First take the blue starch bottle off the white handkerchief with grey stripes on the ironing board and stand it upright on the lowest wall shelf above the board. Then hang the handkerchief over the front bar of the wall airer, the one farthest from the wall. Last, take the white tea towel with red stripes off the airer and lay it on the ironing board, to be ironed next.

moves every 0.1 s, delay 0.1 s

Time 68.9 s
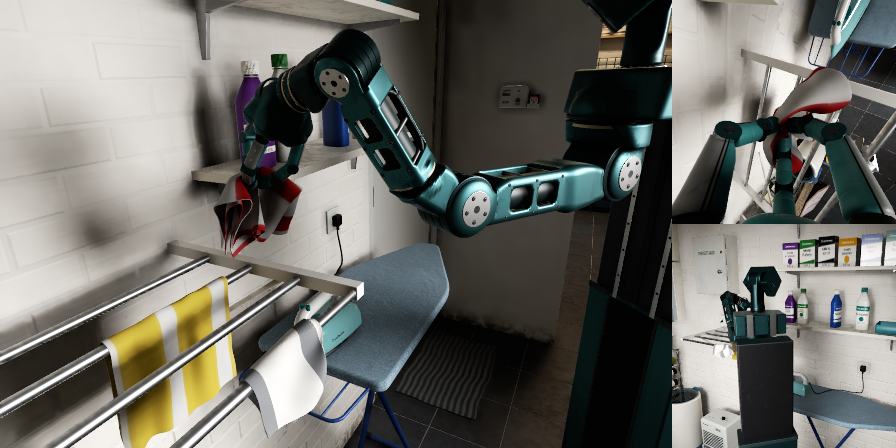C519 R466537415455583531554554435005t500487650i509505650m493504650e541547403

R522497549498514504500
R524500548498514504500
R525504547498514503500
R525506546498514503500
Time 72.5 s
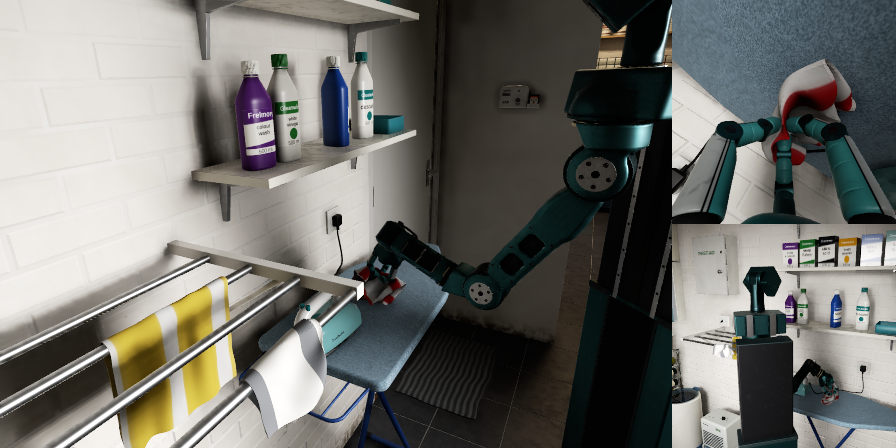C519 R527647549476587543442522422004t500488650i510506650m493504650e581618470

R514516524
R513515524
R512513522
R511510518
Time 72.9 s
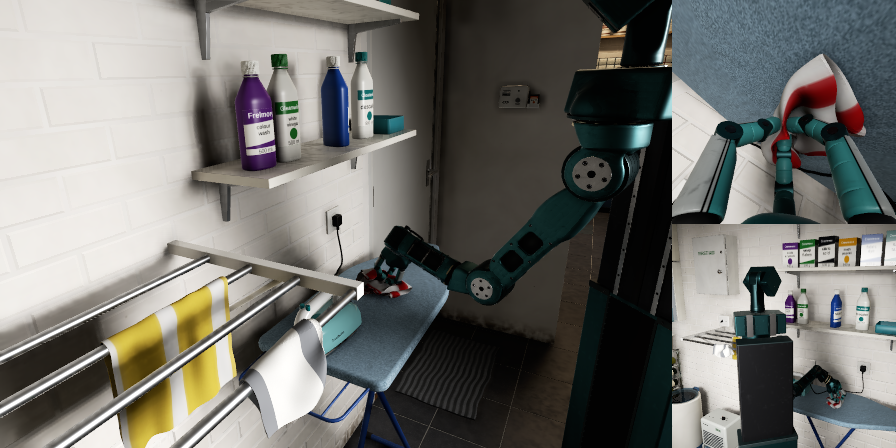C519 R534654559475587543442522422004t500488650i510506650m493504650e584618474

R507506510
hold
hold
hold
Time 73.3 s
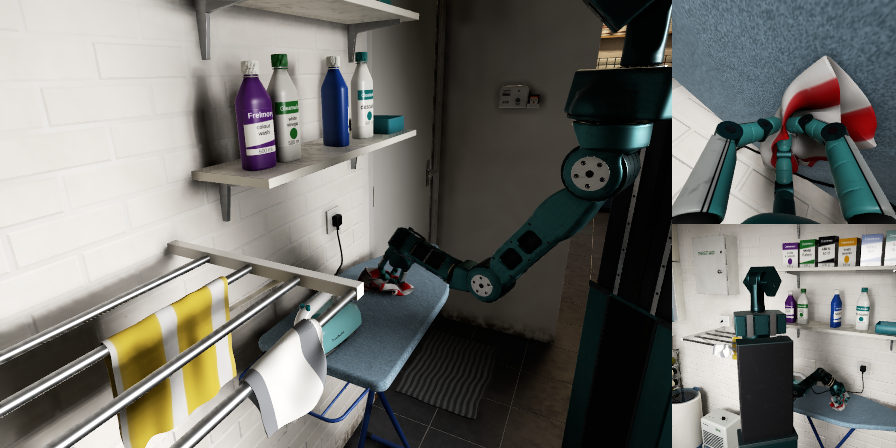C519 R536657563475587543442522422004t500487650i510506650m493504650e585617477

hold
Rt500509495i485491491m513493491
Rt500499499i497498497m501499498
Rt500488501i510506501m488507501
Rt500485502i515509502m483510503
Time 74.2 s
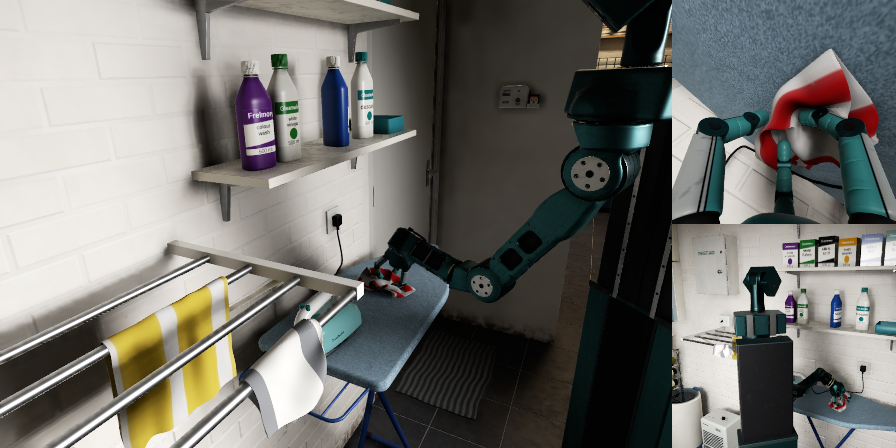C519 R536657563476587543441522422040t500471652i524514652m475514653e585617476

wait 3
R501490497t500494500i506504500m495503499
R503478494t500489500i513507500m490506499
R505468491t500484500i515509500m486508500
R507461490t500487500m488507500
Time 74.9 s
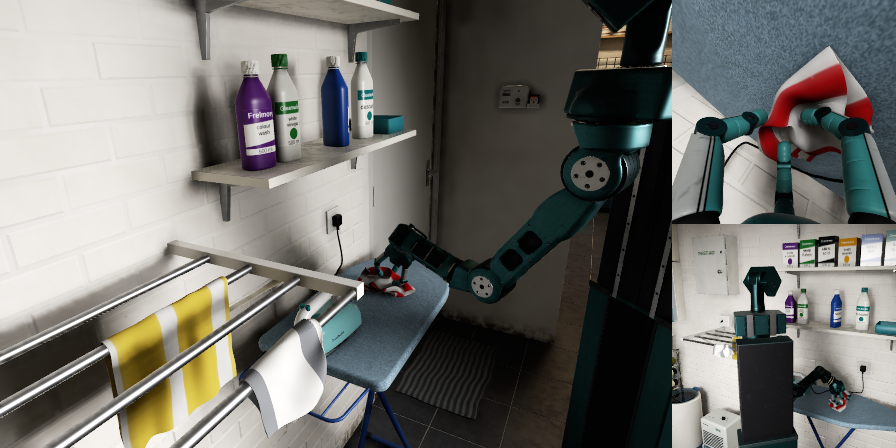C519 R536652562475587543442523422050t500467652i529517652m472516652e585618476

R507458489
R506460489i502501500
R505469492
R503479495
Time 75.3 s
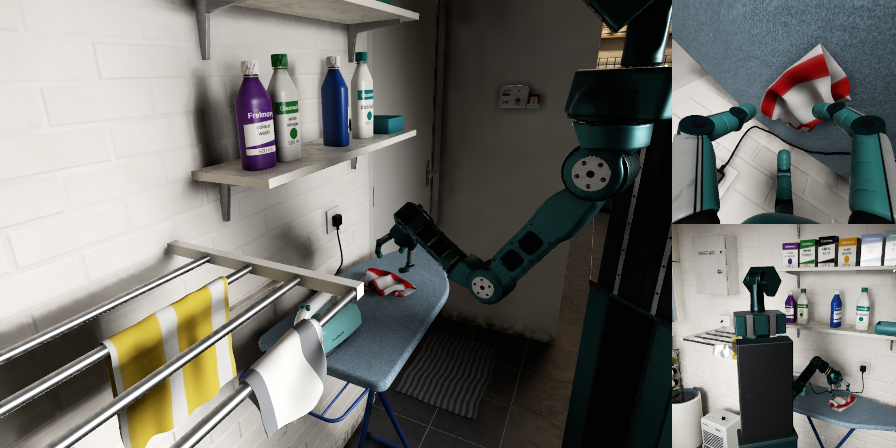C519 R539635557475587544442523422075t500454652i540523652m460523652e585618476

R502489497
hold
hold
hold
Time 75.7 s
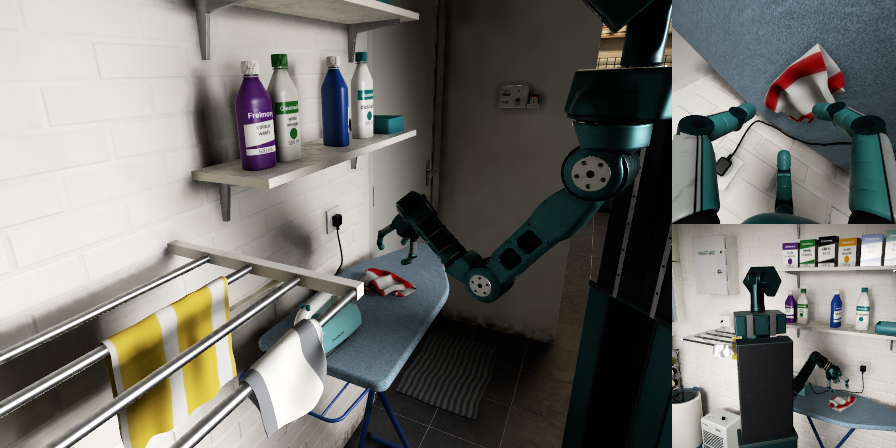C519 R540629555475587543442522422076t500454652i540523652m460523652e584617476

hold
hold
hold
hold
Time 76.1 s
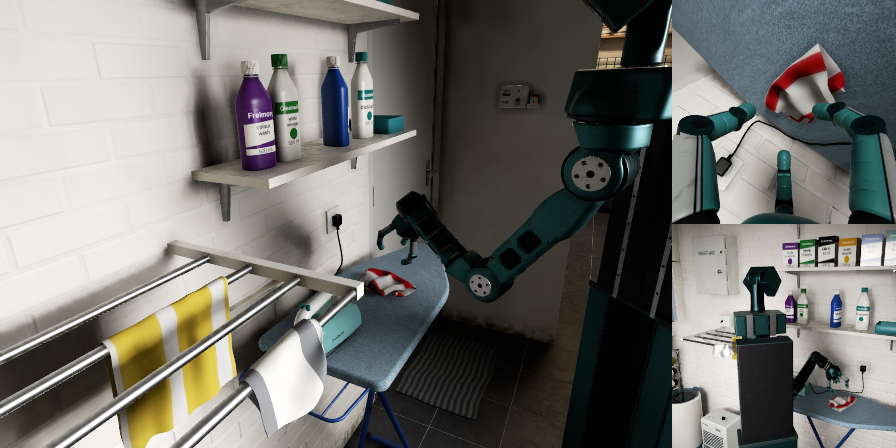C519 R540629555476587543442522422076t500454652i540523652m460523652e584617476

hold
hold
hold
hold
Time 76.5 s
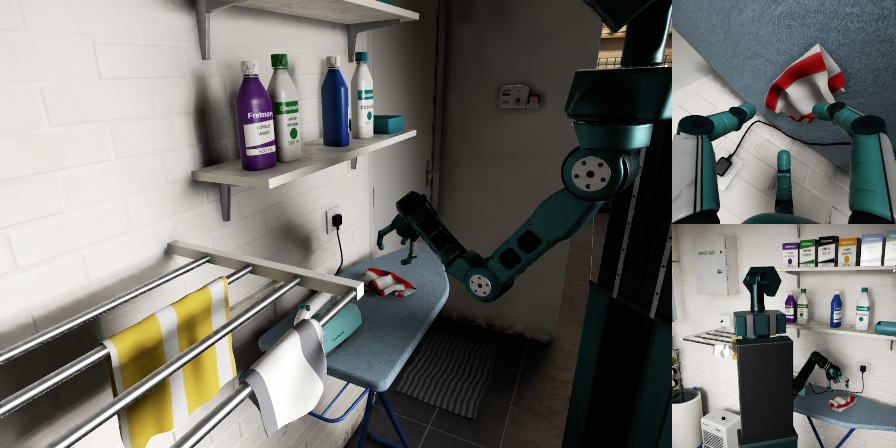C519 R540629555476587543442522422076t500454652i540523652m460523652e584617476

done
